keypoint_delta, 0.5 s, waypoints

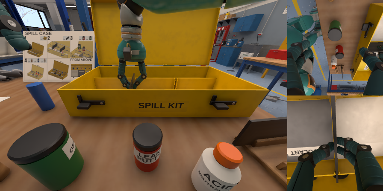R -42 145 329, -4 100 -1, -100 -4 0, 0, tips 0 -8 145, 12 8 146, -12 8 146. L -179 -3 90, 26 97 -2, 9 0 100, 104, tips 0 62 145, 12 -60 146, -12 -60 146. Base. Head 0 30. Camera 1066, 0 50 87, 100 0 0

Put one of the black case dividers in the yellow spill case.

R501506500504500500495500500t500526484i500478488m500477487 L500500500501500505500500496t500500500i500500500m500500500 B500500500
